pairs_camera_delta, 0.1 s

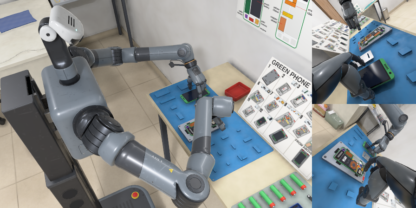R 266 81 1193, 36 66 66, -26 -61 75, 30, tips 17 15 108, 27 79 109, 6 44 75, -13 40 66. L 206 -62 1425, 10 72 69, -54 -54 65, 53, tips 17 1 124, 28 -93 125, 6 -43 75, -13 -40 67. Base. Camera 981, -11 -72 -69

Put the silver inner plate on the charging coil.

R: position x=+0 y=+0 z=+0 thumb thumb_x=+0 thumb_y=+0 thumb_z=+0 index index_x=+0 index_y=+0 index_z=+0 middle middle_x=+0 middle_y=+0 middle_z=-1 ring ring_x=+0 ring_y=+0 ring_z=+0 | L: position x=+0 y=+4 z=+4 thumb thumb_x=+0 thumb_y=+0 thumb_z=+0 index index_x=+0 index_y=+0 index_z=+0 middle middle_x=+0 middle_y=+0 middle_z=+0 ring ring_x=+0 ring_y=+0 ring_z=+1 | base forward=+0 left=+0 turn_left=+0.0
